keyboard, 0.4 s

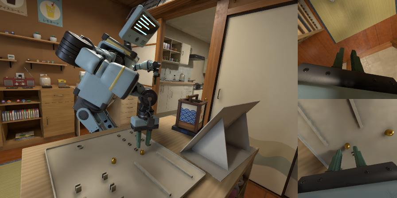R 2 305 536, 0 100 1, -89 0 -45, 32. L 77 120 1528, 0 100 0, -3 0 100, 20. Base. Camera 360, 2 19 98, 100 -9 0

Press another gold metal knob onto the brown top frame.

R> f31
